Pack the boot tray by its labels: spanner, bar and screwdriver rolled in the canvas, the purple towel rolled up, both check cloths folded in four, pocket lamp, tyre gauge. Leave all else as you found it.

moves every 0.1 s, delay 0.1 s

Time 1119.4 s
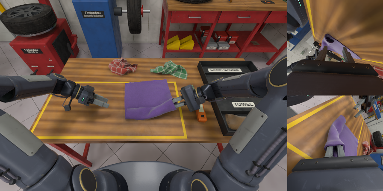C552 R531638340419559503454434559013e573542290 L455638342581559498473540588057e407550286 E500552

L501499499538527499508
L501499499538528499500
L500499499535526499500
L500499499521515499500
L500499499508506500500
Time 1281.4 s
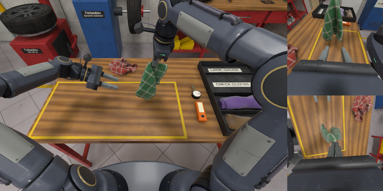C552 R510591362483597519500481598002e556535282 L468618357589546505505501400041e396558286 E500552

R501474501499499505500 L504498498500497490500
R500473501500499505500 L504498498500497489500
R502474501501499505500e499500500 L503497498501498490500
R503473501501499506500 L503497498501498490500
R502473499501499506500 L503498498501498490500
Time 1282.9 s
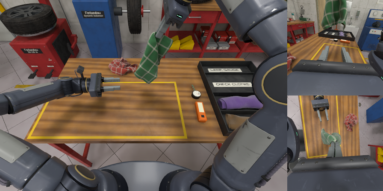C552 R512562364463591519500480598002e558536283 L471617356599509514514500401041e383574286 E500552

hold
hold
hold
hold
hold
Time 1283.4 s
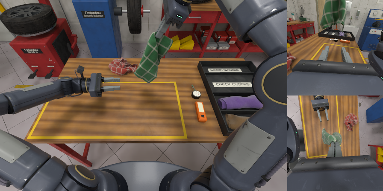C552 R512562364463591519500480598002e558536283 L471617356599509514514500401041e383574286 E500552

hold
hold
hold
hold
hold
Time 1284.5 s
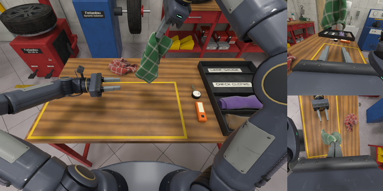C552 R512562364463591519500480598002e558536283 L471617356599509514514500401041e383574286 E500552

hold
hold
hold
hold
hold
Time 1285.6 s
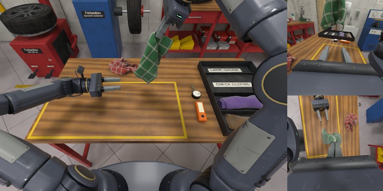C552 R512562364463591519500480598002e558536283 L472616356599506514514500401041e383576286 E500552

L523495493502502486500
L525495492502502485500
L524496492502501485500
L524496492502502484500
L524494493502502484503
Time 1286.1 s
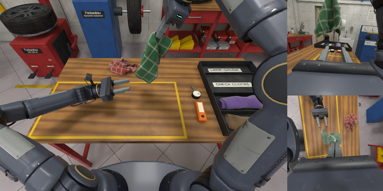C552 R512562364463591519500480598002e558536283 L484615353597480511511500401041e379594293 E500552

L524493495501501487500
L525492497501501488497
L526490499501501490500
L525489501501501493493
L522488501501501496500
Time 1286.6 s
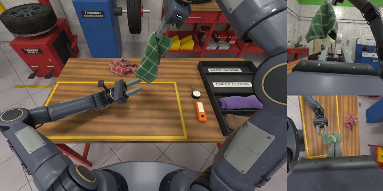C552 R512562364463591519500480598002e558536283 L498611351589456507508500400038e383615304 E500552

R500499499 L519489501
L514492500
L509495500
L505497499499500500503
hold
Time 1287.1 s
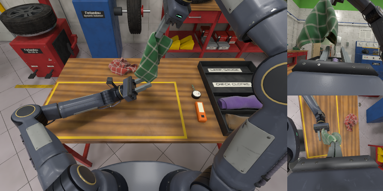C552 R512562364463591519500480598002e558536283 L507606352588453506507500400037e389618310 E500552

L500499499
L500500500501500500496
hold
hold
L500499498500500500506
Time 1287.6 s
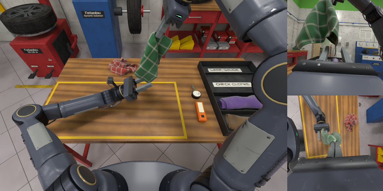C552 R512562364463591519500480598002e558536283 L507606352588453506507500400040e389618310 E500552

hold
hold
L501499499500500501464
hold
hold
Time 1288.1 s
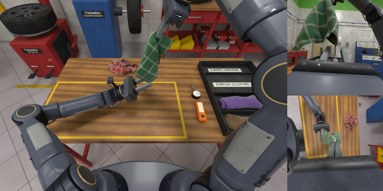C552 R512562364463591519500480598002e558536283 L507606352588453506507500400036e389618310 E500552

hold
hold
hold
hold
hold
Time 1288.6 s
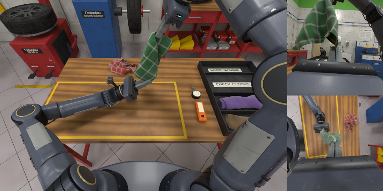C552 R512562364463591519500480598002e558536283 L507606352588453506507500400002e389617310 E500552

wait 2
R504500497500500501500 L496498501500500502500
R508501496500501502500 L492495502500500506500
R511501494499501503500 L488492502500501510500
R513502493498501503500 L485490502499502512500
R514504494498502504500 L483489503499502514500
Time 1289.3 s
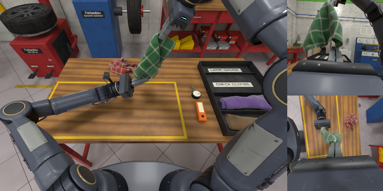C552 R515563362460590518502481598002e561535281 L503603353593463505506500400002e387608308 E500552

R515504495499502504500 L482489503500501514500e500446482
R514505495499502503500 L484489502500502514500
R512505495498502503500 L486489503500502514500
R511505496498502504500 L488488503500502513500
R510505497499502504500 L489487502500502513500
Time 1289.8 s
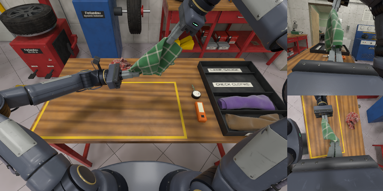C552 R522566360454587517507484598002e566535277 L494598355599489503503500400002e387580298 E500552

R508506498499502504500 L491487501500501513500
R507506499499501504500 L493487500499501514500
R506506500499500506500 L495486500499501514500
R505506500499500509500 L496486500500501513500
R504506500499500510500 L496485500501500514500
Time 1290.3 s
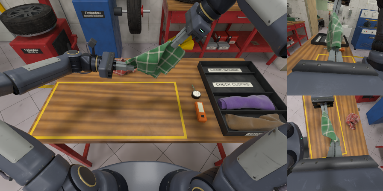C552 R526569360446583516510487599002e570535274 L489591356599515500501499400002e395562290 E500552

R503507499499499510500 L496484500500500514500
R503508499499499510500 L496482499500500514500
R503508500499499510500 L497482499500500514500
R502508501499499510500 L497482499500500514500
R502509501499499509500 L497483500500500513500
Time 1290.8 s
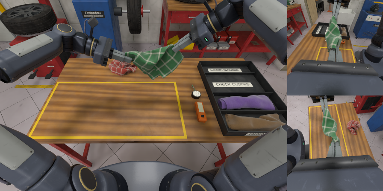C552 R528574361431571514511491599002e573536274 L487582357591541501501500400002e404550284 E500552

R502511501499499509500 L497484500500500513500
R501511500499499510500 L498485500500501514500
R499511500500499511500 L498485500500501514500
R498512500500499511500 L498486500500500513500
R496512499499500512500 L499487500500500512500
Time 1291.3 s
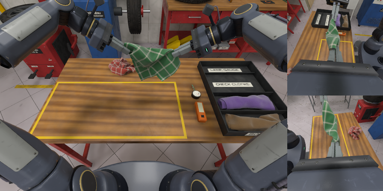C552 R528580362418557511510494599002e575537277 L485573357577563500500499400002e411546284 E500552

R493512499500500513500 L500487500500500511500
R491513499500500514500 L501488501500500511500
R489514499500500513500 L502488501501500511500
R486516499500499514500 L503488501500500512500
R485517498500499514500 L504489500500500511500
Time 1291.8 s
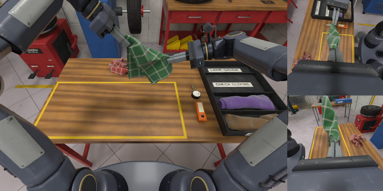C552 R524587362408537511511497599002e578540281 L485567358564577500501500400002e419544289 E500552

R485517499500500512500 L505491501500501510500
R485513498500500510500 L505493501500501509500
R488510499500500508500 L504495500500500507500
R492506499500500506500e497506511 L502497499500499504500
R496503499 L500497498501500502500
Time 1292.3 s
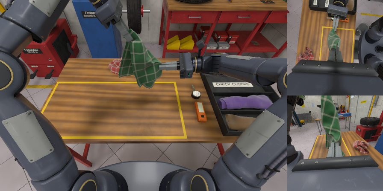C552 R515596362402515510510500599002e579544289 L488563359548588500501499400002e428545295 E500552

hold
L500499499
hold
hold
hold
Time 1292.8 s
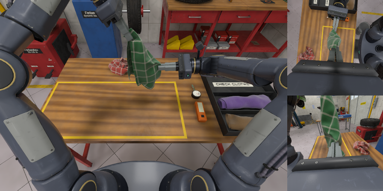C552 R515596362402514510510500599002e579544290 L488562359547588500501500400002e429545295 E500552

hold
hold
R500499499500500500528
hold
hold
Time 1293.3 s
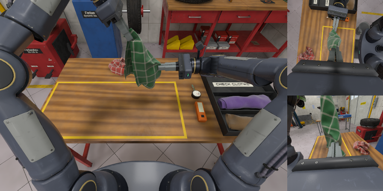C552 R515596362402514510510500599002e579544290 L488562359547588500501500400002e429545295 E500552

hold
hold
hold
hold
R503501497500500501500
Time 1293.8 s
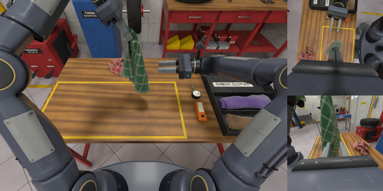C552 R515596362402514510510500599030e579544290 L488562359547588500501500400002e429545295 E500552

R509504496500500502506
R516508495501501502500
R521512494501501503510
R523515493500502503500
R520518493500502503500
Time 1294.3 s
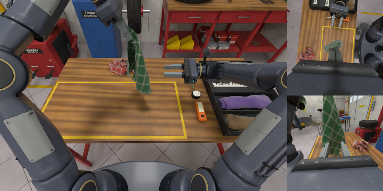C552 R523600360401510512512500599040e581546291 L488562359547588500501500400002e429545296 E500552

R517521493501502503500
R513523495501502503500
R509523496500501502500
R506521497500501501500
R504518497500502501500
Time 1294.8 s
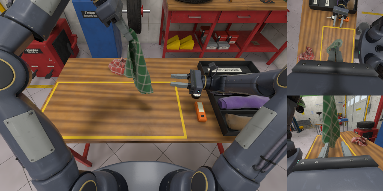C552 R531613357401505515515500599040e586551295 L488562359547588500501500400002e429545295 E500552

R502513498
R501508498
R500503499500500500500
hold
hold
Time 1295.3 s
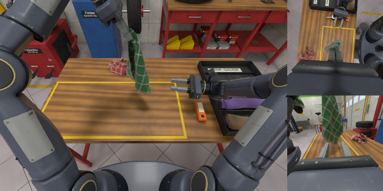C552 R532618357402504517517500599040e588554298 L488562359547588500501500400002e429545295 E500552

hold
hold
hold
R499499499
hold
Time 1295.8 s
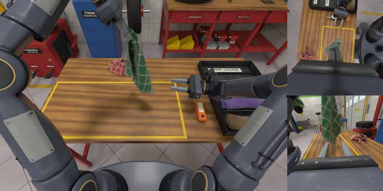C552 R532618357402504517517500599040e588554298 L488562359547588500501500400002e429545295 E500552

R499499499
hold
hold
hold
hold
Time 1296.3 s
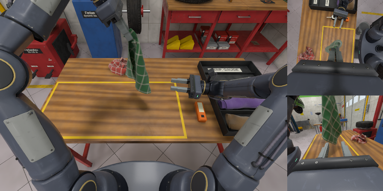C552 R531618357402504517517500599040e588554298 L488562359547588500501500400002e429545295 E500552

hold
hold
hold
hold
hold
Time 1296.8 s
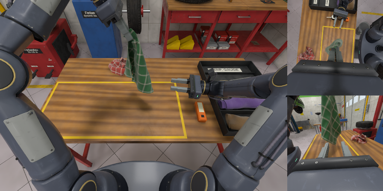C552 R531618357402504517517500599040e588554298 L488562359547588500501500400002e429545295 E500552

hold
hold
hold
hold
hold
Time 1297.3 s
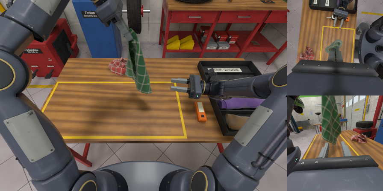C552 R531618357402504517517500599040e588554298 L488562359547588500501500400002e429545295 E500552

hold
hold
hold
hold
hold
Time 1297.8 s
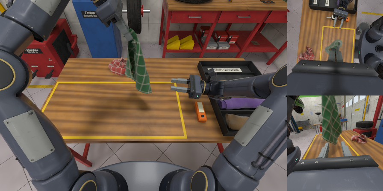C552 R531618357402504517517500599040e588554298 L488562359547588500501500400002e429545295 E500552

hold
hold
hold
hold
hold
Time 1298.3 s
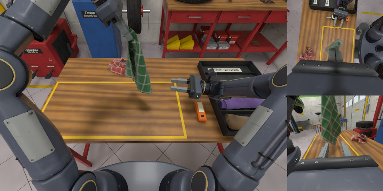C552 R531618357402504517517500599040e588554298 L488562359547588500501500400002e429545295 E500552

hold
hold
hold
hold
hold
hold
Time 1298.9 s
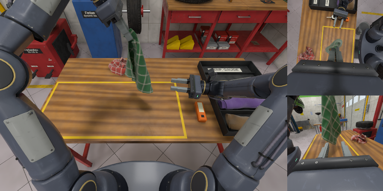C552 R531618357402504517517500599040e588554298 L488562359547588500501500400002e429545295 E500552

hold
hold
hold
hold
hold
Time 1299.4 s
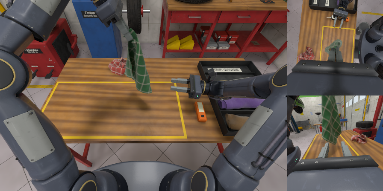C552 R531618357402504517517500599040e588554298 L488562359547588500501500400002e429545295 E500552

hold
R497499494500502500505
R494498488500504500507
R491497482501505500500
R489496479501507500512
R488496478500508500500
